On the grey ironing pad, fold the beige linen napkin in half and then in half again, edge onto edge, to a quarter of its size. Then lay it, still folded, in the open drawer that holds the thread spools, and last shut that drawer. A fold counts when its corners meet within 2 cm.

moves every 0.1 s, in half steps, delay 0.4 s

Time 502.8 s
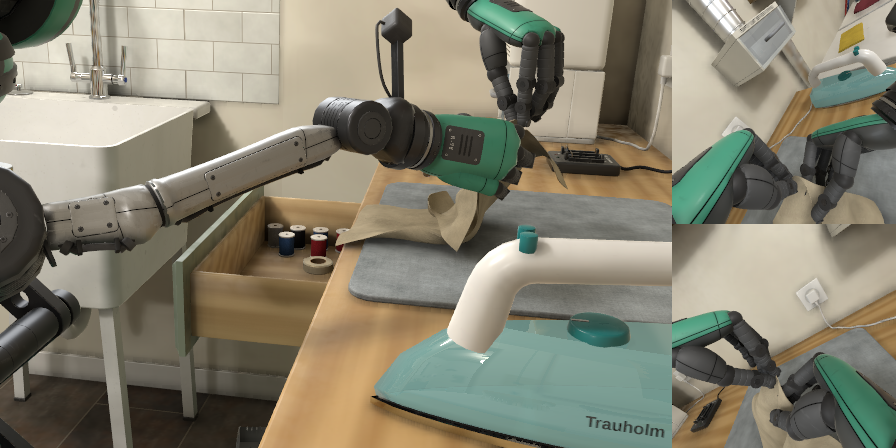C518 R546542460535528589593501463004t516535626i522555627m504554625r488548621l472551609e434549386 L553531459515598485438522575000t517460625i516447626m505457624r487453622l472451609e462481529

Rt501518494i499489496m500499498
Rt501525491i499485494m500497497
Rt501525491i498484494
Rt501524491
hold
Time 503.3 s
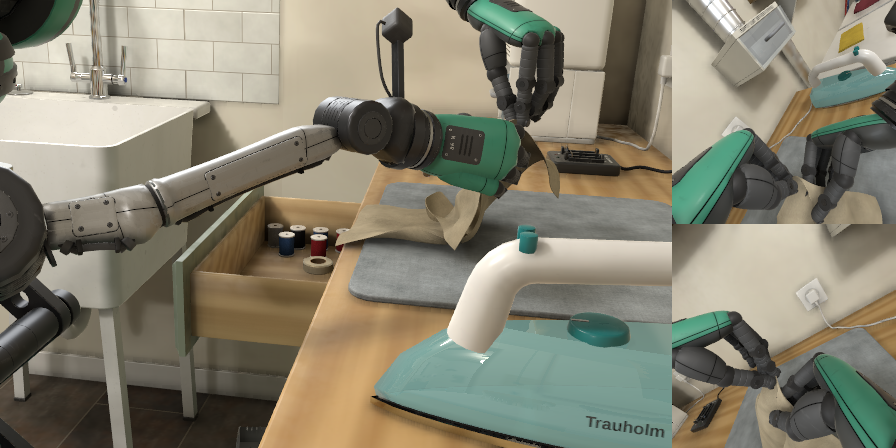C518 R546542460535528589593502463002t516534626i521553626m504550625r488547621l473549609e434549386 L553531459515598485438521575000t518460625i516447626m505458623r487453622l472451609e462481529

R499498503
R499498503
R499498503
R499498503
hold
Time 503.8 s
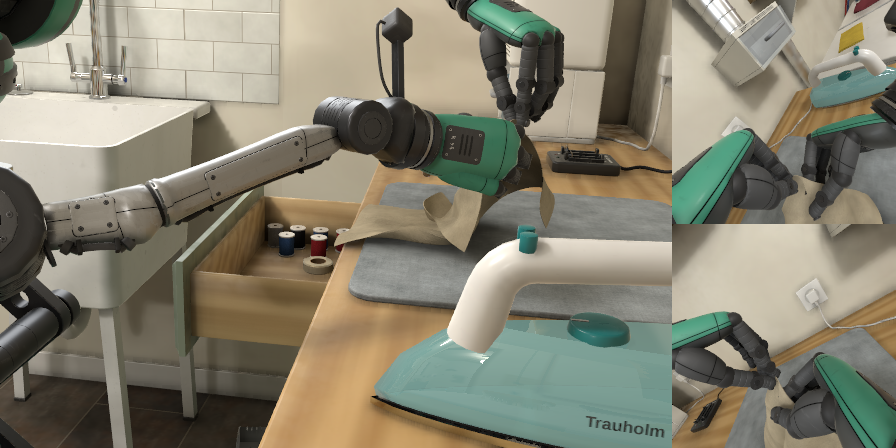C518 R546542460535528589593502463000t516538625i518554626m504550625r488547621l473549609e434549386 L553531459515598485438521575000t518460625i516447626m505458623r487453622l472451609e462481529

R499496503
hold
hold
R501498502
hold
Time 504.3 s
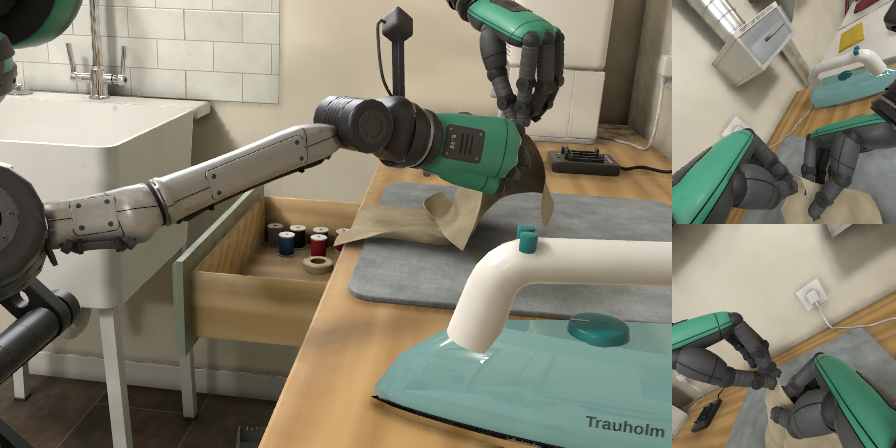C518 R546542460535528589593502463000t516538625i518554626m504550625r488547621l473549609e434548386 L553531459515598485438521575000t518460625i516447626m505458623r487453622l472451609e462481529

R499498503
hold
hold
hold
hold
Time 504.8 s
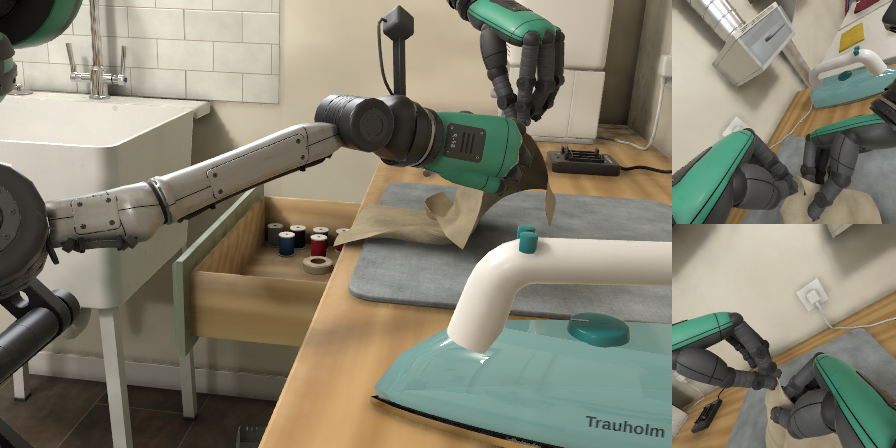C518 R547541460535528589593502463000t516538625i518554626m504550625r488547621l473549609e435548386 L554530459516598485438522575000t518460625i516447626m505458623r487453622l472451609e462481529

hold
hold
hold
hold
hold
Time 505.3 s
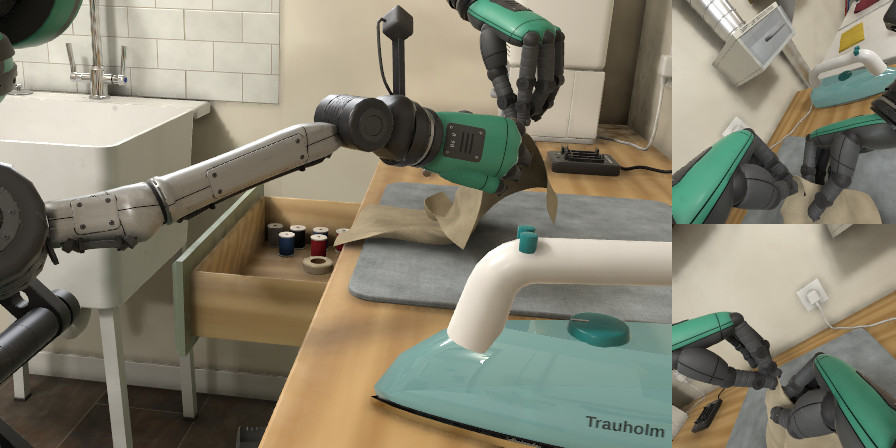C518 R547541460535528589593502463000t516538625i518554626m504550625r488547621l473549609e435548386 L554530459515598485438522575000t518460625i516447626m505458623r487453622l472451609e462481529

hold
hold
hold
hold
hold
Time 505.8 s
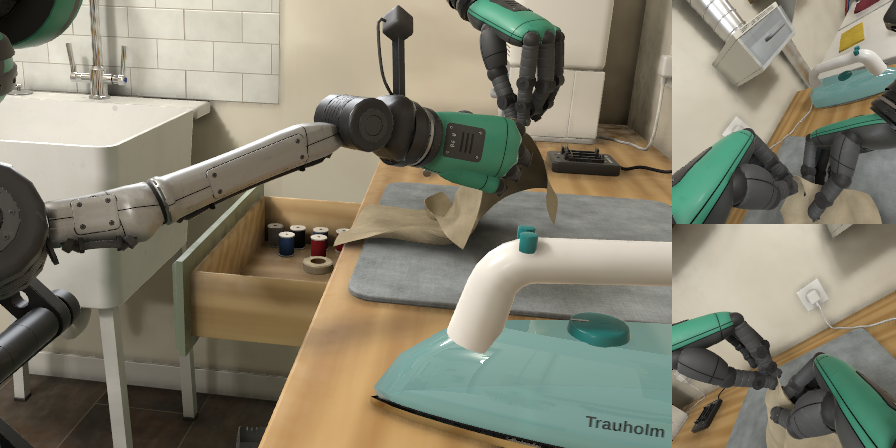C518 R547541460535528589593502463000t516538625i518554626m504550625r488547621l473549609e435548386 L554530459515598485438522575000t518460625i516447626m505458623r487453622l472451609e462481529

hold
hold
hold
hold
Lt499486493i504509497m499493501r499493501l498494501
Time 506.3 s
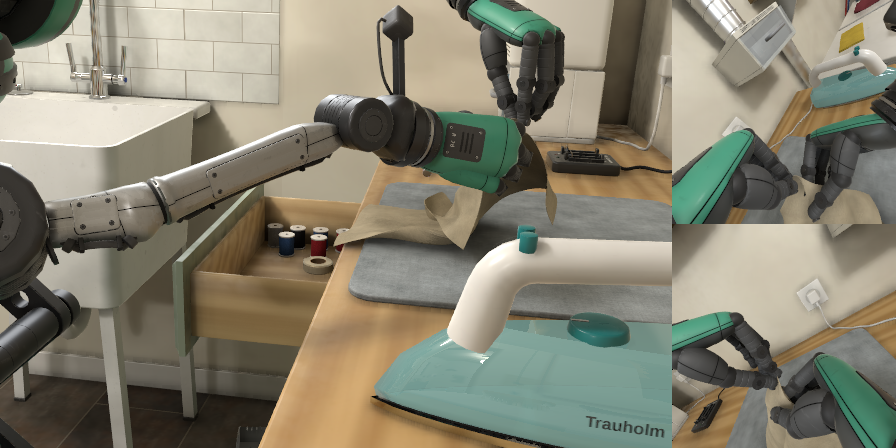C518 R547541460535528589593502463000t516538625i518554626m504550625r488547621l473549609e435548386 L554530459515598485438522575000t518460625i516447626m505458623r487453622l472451609e462481529

Lt498506498i503495500m499478503r499480502l498484501
Lt497520499i503480500m499471503r500475500l499477500
Lt496520499i501476500m500480501r501483499l502479499
Ri502484494 Lt497519500i501481499m500487500r501492498l503490499
Lt499507500i501492499r501495499l502494499
Lt500501500
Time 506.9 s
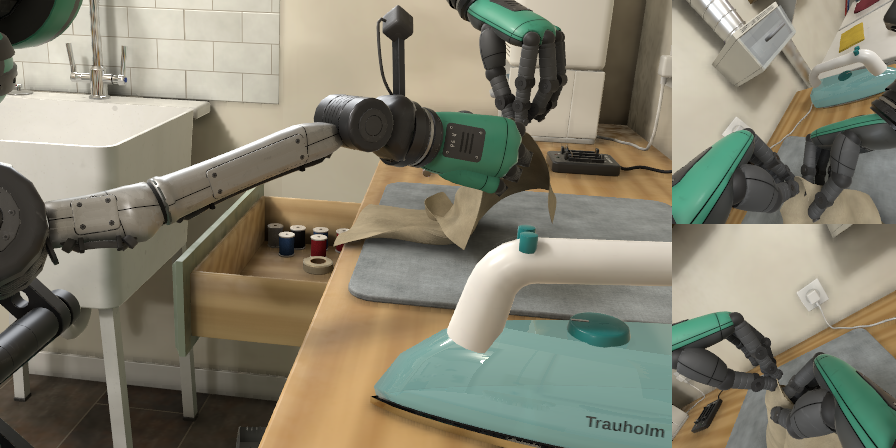C518 R547541460535528589593502463000t516538625i518554626m504550625r488547621l473549609e435548386 L554530459516598485438522575000t519461625i519448626m504454624r487449623l471447610e462481529

Lt501497500
hold
Lt500499500
hold
hold
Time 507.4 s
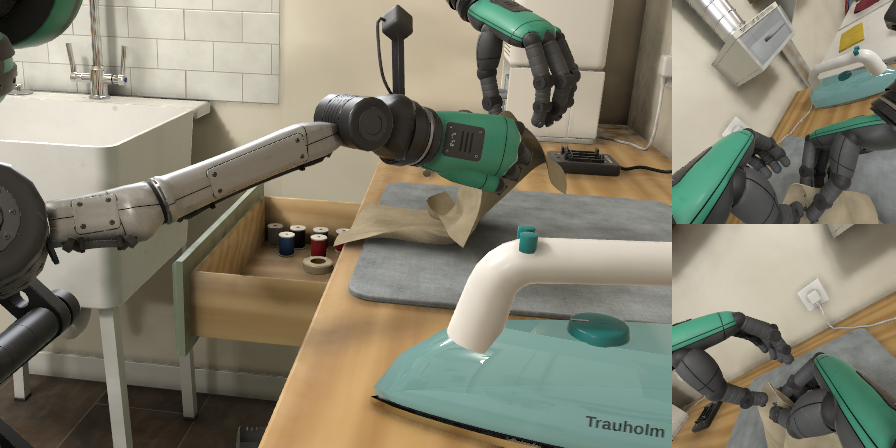C518 R546541461535528589593501463000t518538625i521553626m503552625r488547621l473549609e435548386 L554531459515598485438522575044t514484624i521425626m504425626r488426622l473424609e462481529

hold
L499496503
L498482507
L498468518
L489464534497500497500
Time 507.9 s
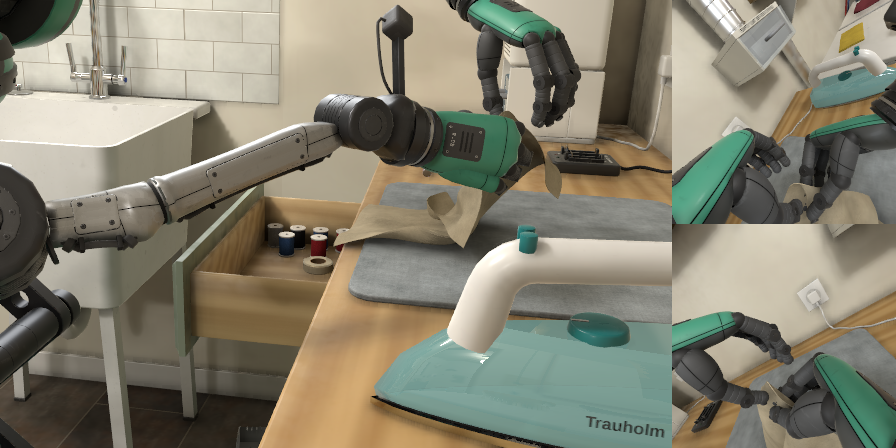C518 R547541460535528589593501463000t518538625i522553626m503552625r488547621l473549609e435548386 L554531459515598485438522575042t515482624i521425626m504425626r488425622l473422609e462481529

L477472552493498494500
L467486566491498493500
L462496570490498491500
L458504569488498492500
L454508566488498492500
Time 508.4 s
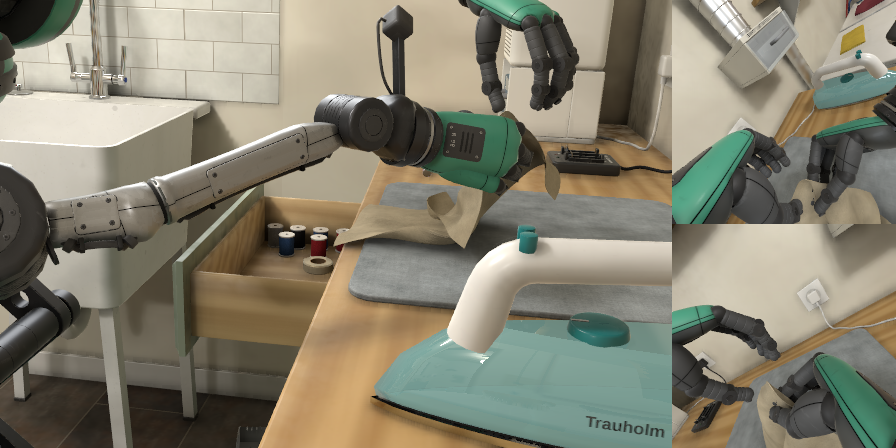C518 R547541460535528589593501463000t518538625i522553626m503552625r488547621l473549609e435548386 L553526463516597484438523575042t515482624i521425626m504425626r488425622l473422609e460479532

L453514563488496492500
L450522555488496490500
L445532546484496487500
L442542539484496487500
L442546533484496487500
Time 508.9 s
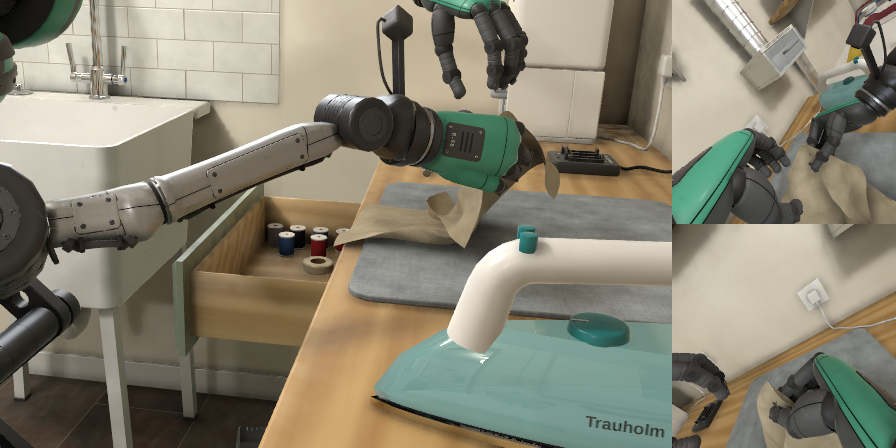C518 R547541461535528589593501463000t518538625i522553626m503552625r488547621l473549609e435548386 L543525479525594476439535571042t515482624i521425626m504425626r488425622l473422609e447481553

L441546526484496487500
L448542522484496487500
L454538519485496489500
L463530516488498492500
L473522512491498493500
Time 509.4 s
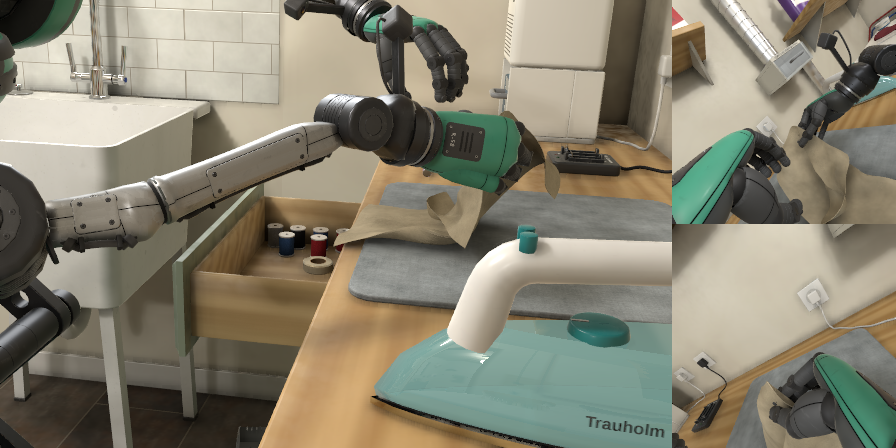C518 R546541461535528589593501463000t518538625i522553626m503552625r488547621l473549609e435548386 L531533490536587466441549564042t515482624i521425626m504425626r488425622l473422609e430492569

L479516508493498494500
L481514507494498496500
L488510507496498495500
L493506505
L498502501
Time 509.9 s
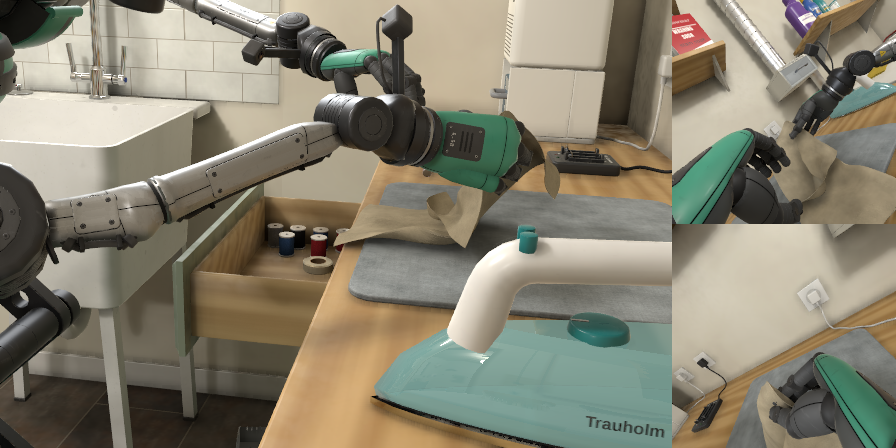C518 R546541461535528589593501463000t518538625i522553626m503552625r488547621l473549609e435548386 L519542495546579458444562555042t515482624i521425626m504425626r488425622l473422609e417502575

hold
hold
hold
hold
hold
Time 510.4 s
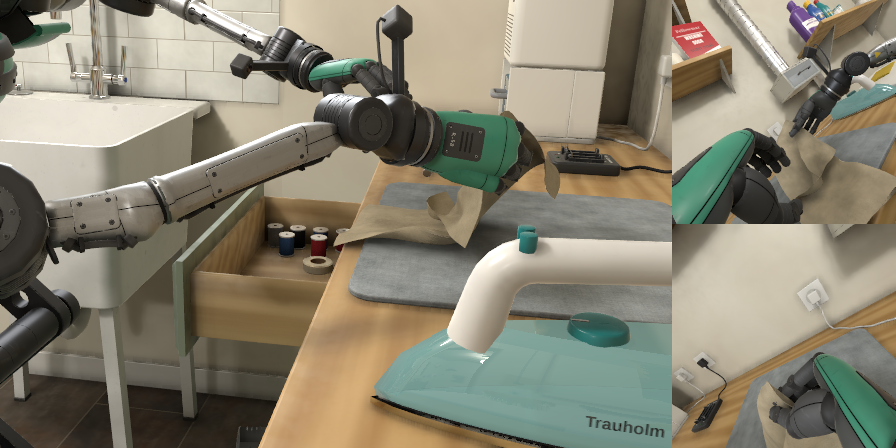C518 R546541461535528589593501463000t518538625i522553626m503552625r488547621l473549609e435548386 L516545497549576457445565553042t515482624i521425626m504425626r488425622l473422609e414503576

hold
hold
hold
hold
hold
